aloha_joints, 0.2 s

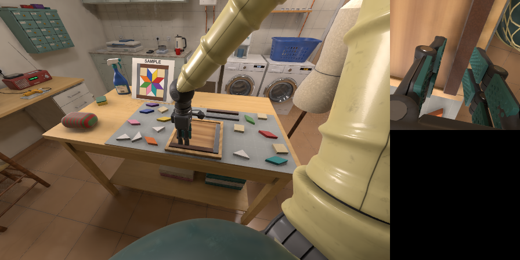R joints 161 15 18 130 -31 -39 -19, 540 -149 937, 0 1 -100, -84 54 0, 33. Torso joints 506. Base. Head -22 41. Camera 127 -32 1362, 70 -28 -66, -38 -93 0
[2.803, 0.255, 0.320, 2.272, -0.538, -0.679, -0.330, 0.29, 0.506, 0.000, 0.000, 0.000, -0.387, 0.720]

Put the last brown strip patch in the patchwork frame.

[2.800, 0.304, 0.274, 2.220, -0.558, -0.733, -0.389, 0.29, 0.505, 0.000, 0.000, 0.000, -0.387, 0.720]
